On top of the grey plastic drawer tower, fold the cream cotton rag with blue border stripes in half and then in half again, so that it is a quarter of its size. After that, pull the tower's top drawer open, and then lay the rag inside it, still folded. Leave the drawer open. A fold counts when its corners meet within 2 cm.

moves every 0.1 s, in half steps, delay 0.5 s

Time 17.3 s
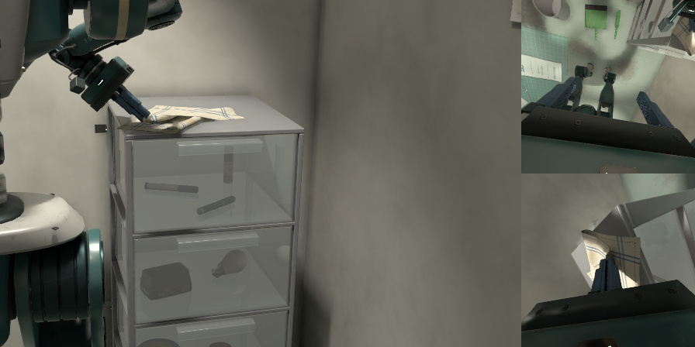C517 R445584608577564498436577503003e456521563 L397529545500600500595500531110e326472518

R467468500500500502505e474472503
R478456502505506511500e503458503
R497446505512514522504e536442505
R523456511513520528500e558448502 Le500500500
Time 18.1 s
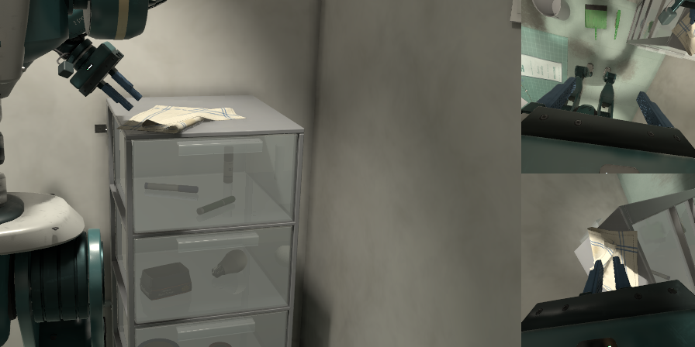C517 R439575608575567498434575506019e452512564 L397529545501600500595499531110e326472518

R573498535515518527503
R573498535513518526500
R572500533513518526500
R574500533515520527500
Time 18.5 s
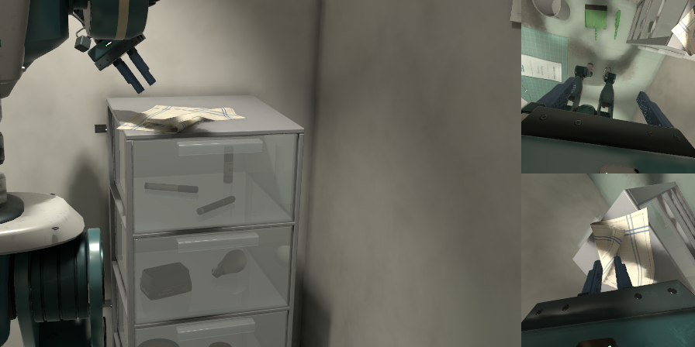C517 R447569612559580496422559523022e466503564 L397529545501600500595499531110e326472518

R572500533515520527505
R575502535515518525500
R572506533515518525500
R571514529513518526500
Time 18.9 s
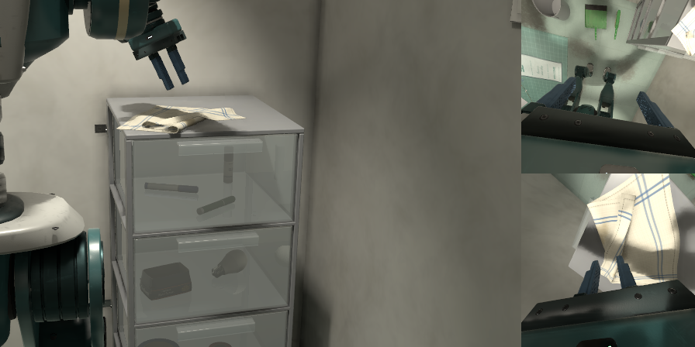C517 R462569620542591498417539539030e482503561 L397529545501600500595499531110e326472518

R570524525512516524500
R566532523511514520500
R554532519510512516500
R534520510506508509500
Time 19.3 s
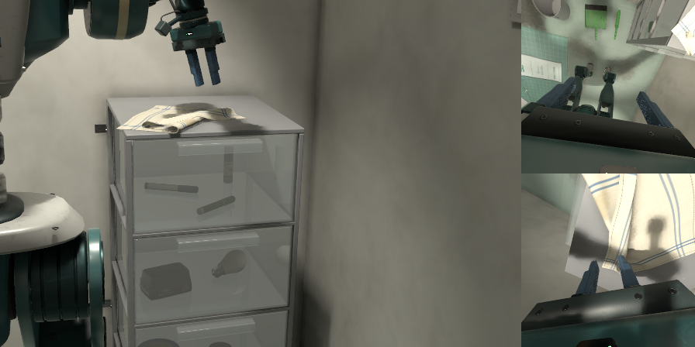C517 R478569627523597503418518554035e493504556 L397529545501600500595499531110e326472518

R513506503503502503500
hold
hold
R493526506501494496503
